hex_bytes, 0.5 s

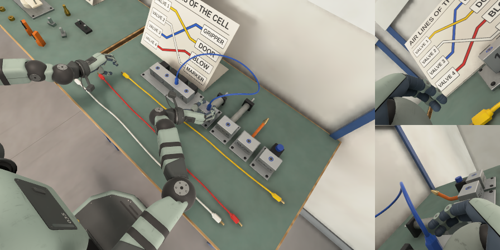R 126 659 423, 63 20 75, 77 0 -64, 31, tips 13 18 105, 20 61 105, 5 61 105, -8 33 55. L -272 666 596, 37 85 36, -46 51 -72, 30, tips 13 -18 105, 20 -61 105, 6 -61 105, -8 -34 56. Base. Camera 738, 6 89 45, 100 -7 0

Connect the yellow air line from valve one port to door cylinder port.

80D8096ED8337DD7D69FF8008008008008008008008008008008008007FC80A8057FF7EA80D9F2800800800800800800800800800800800800800800800
